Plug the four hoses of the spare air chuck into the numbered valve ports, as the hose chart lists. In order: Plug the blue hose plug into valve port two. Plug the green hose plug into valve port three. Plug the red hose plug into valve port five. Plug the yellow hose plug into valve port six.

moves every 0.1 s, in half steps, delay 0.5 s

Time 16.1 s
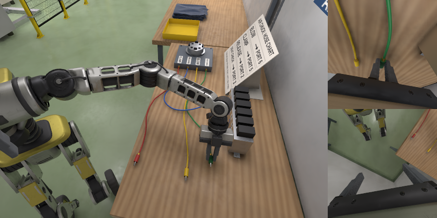C549 R418574276500600500585500552110e358552255 L541661324495591458599500487014e483605385

L517498585500434502500
L515498587500434502500
L513500587502434500500
L513498585502434500500
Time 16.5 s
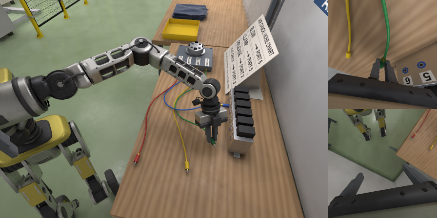C549 R418574276500600500585500552110e358552255 L545657342515591461593500536014e476590399

L517498577500440500500
L535500552500456500500
L547504525500474500500
L540506506502488500500
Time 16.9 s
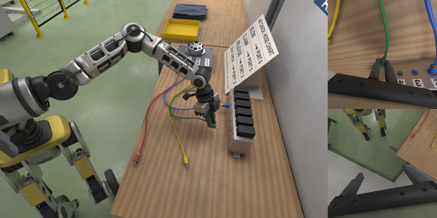C549 R418574276500600500585500552110e358552255 L548657361532591472564501577014e470580404

L526504500502496500500
L512500499
hold
L500500498
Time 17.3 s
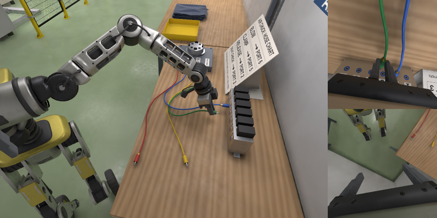C549 R418574276500600500585500552110e358552255 L553656376541591489526500596014e469575403

hold
hold
L506500498498500500500
L512498495498500498500
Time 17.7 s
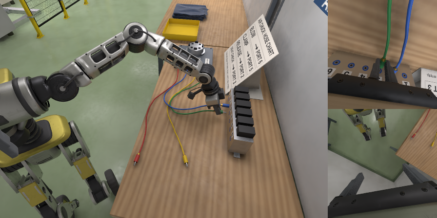C549 R418574276500600500585500552110e358552255 L559657377541591492521500598014e472580401

L518498495
L522500497
L522500495
L522498495
L524498494
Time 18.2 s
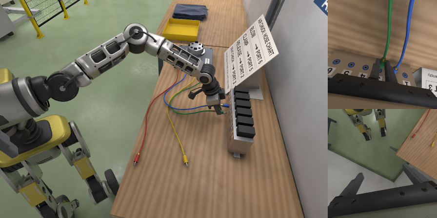C549 R418574276500600500585500552110e358552255 L560657377541591491521500598014e473581401

L524498494
L524500495
L522500495
hold
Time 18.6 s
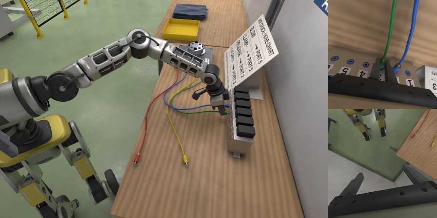C549 R418574276500600500585500552110e358552255 L564657376541591491521500598014e475585399

hold
hold
L512498497
L504498500
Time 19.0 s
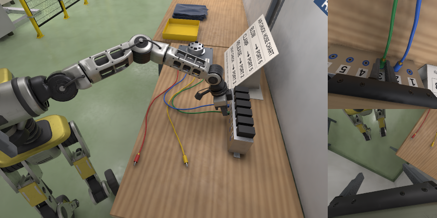C549 R418574276500600500585500552110e358552255 L566657375539592491521500598014e477590397

L500498500
L498498500
hold
L498498500
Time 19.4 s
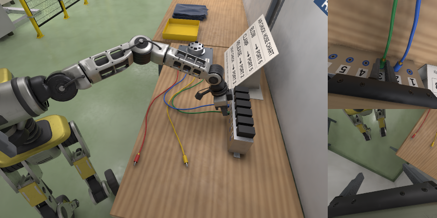C549 R418574276500600500585500552110e358552255 L566657375539592492521500598014e477590397

hold
hold
L498498500
L500498500500500500514
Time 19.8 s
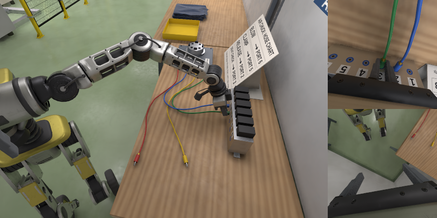C549 R418574276500600500585500552110e358552255 L566657375542590491521500598014e476587398

L500498500500500500510
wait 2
L498498500
L490482501
L478462501500504500504
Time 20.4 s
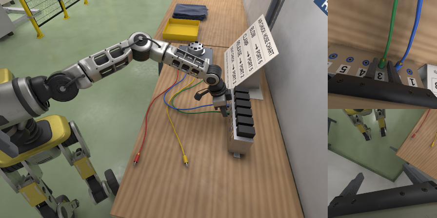C549 R418574276500600500585500552110e358552255 L566657375542590491521500598028e476587398

L449452489500518500500
L418458473500534500500
L398480460500548500500
L389500449500558502500
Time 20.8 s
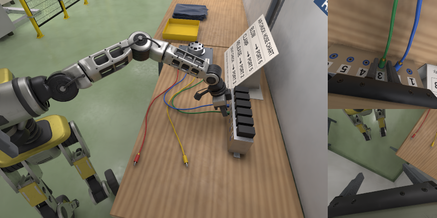C549 R418574276500600500585500552110e358552255 L566656375542590491521500598024e476587398

L385506441500562502500
L384506439500564502503
L381506441500564502500e460490528
L381508443500564500500
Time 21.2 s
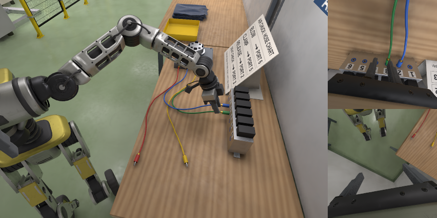C549 R418574276500600500585500552110e358552255 L552647371540590484538500592028e468575404

L381508445500564500500
L381508445500564502500
L379506444500564502500
L379506444500564500506
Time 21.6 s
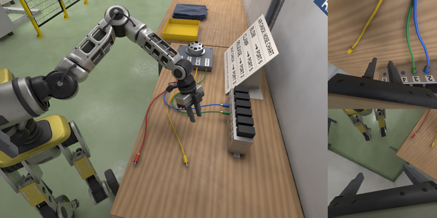C549 R418574276500600500585500552110e358552255 L527648359528590468575500566031e457570412

L383506449500562500500
L391506451500558502496
L416516459500544502500
L446526467500528500500
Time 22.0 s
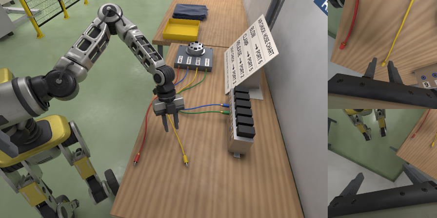C549 R418574276500600500585500552110e358552255 L501650347511590459597499524031e450570417

L473526478500514500500
L491520487
hold
L500502498
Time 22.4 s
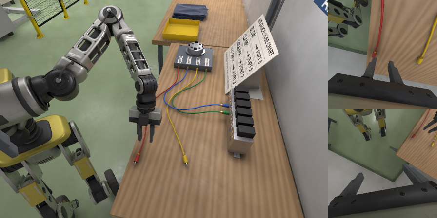C549 R418574276500600500585500552110e358552255 L477651335492590458598499480033e450572418

hold
hold
L497518492500498500497
L493536484500496500500
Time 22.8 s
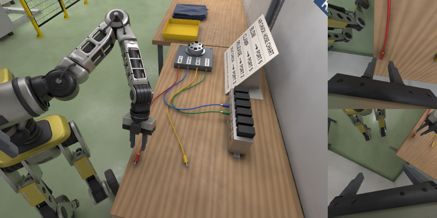C549 R418574276500600500585500552110e358552255 L471656331488591459596499471033e456574415

L491544481502496502507
L493542482
L495534486500498500500
L497522490
L498510496
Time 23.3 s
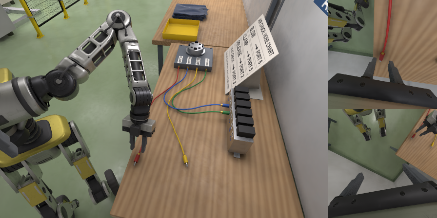C549 R418574276500600500585500552110e358552255 L471659330489590459596499472030e457575414

hold
hold
L500500500500500500470
hold
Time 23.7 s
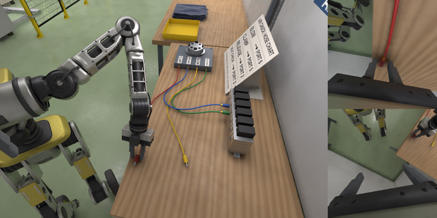C549 R418574276500600500585500552110e358552255 L469667326489591459597500474030e465578409

hold
hold
hold
hold
L514482505500492500500
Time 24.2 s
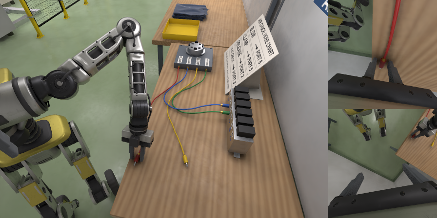C549 R418574276500600500585500552110e358552255 L469668326489591459597500474019e465579408

L531464512500482500500
L561452522500464500500
L590452532500448500500
L606468539500438500500
L612488541500434498500
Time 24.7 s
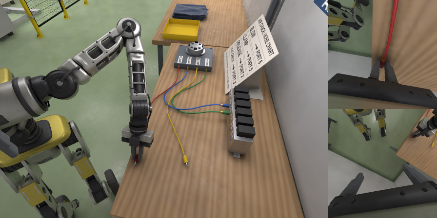C549 R418574276500600500585500552110e358552255 L470667326489591459597500475014e465579408

L614498541500432498500
L614500541500432500500
L612500543500432500500
L612500543502432498500
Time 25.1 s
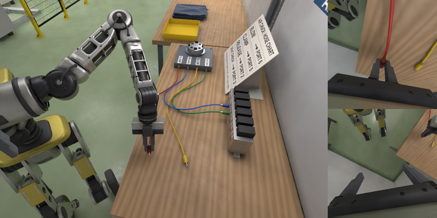C549 R418574276500600500585500552110e358552255 L485658332502591458600500506014e459574412

L611498545502434498500
L609498547500434498500
L610500543500434498500
L606502537500440500500
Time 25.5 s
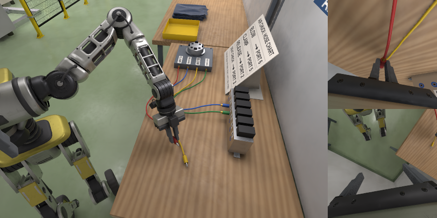C549 R418574276500600500585500552110e358552255 L510657341522591464584501555014e459571411

L589502522500460500500
L568502506500480498500
L546504497502492498500
L526504494
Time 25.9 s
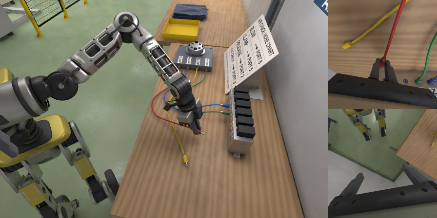C549 R418574276500600500585500552110e358552255 L534657351537591480546500589014e465573406

L512502497
hold
hold
hold
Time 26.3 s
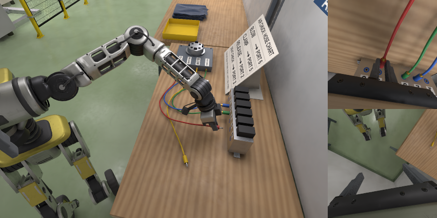C549 R418574276500600500585500552110e358552255 L552657355541591491521500598014e473583401

hold
hold
L506498498498500500500
L514498497
L518498495
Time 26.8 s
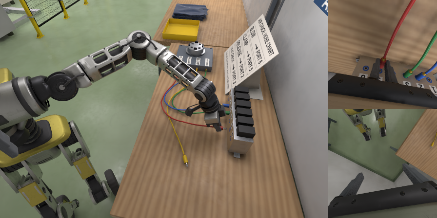C549 R418574276500600500585500552110e358552255 L555658355541591491521499598014e475587399

L520500493500498500500
L522498493
L524498495
L524498494
L524498495
L524498495
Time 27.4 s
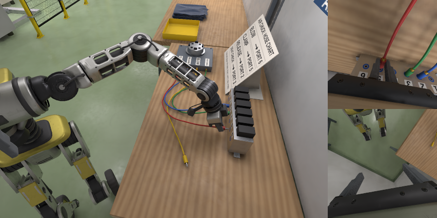C549 R418574276500600500585500552110e358552255 L557657354541591491521500598014e476589398

L522498495
hold
hold
hold
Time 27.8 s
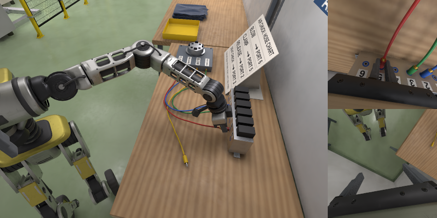C549 R418574276500600500585500552110e358552255 L561657353540591492520500598014e479594395

L512498497
L504498498
L500498500
L496498500
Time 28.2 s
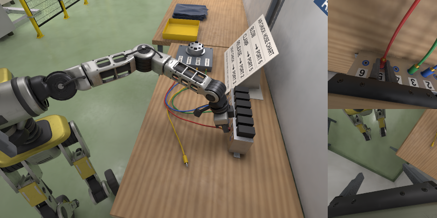C549 R418574276500600500585500552110e358552255 L562657353539592492521500598014e479597394

hold
hold
hold
L498498500
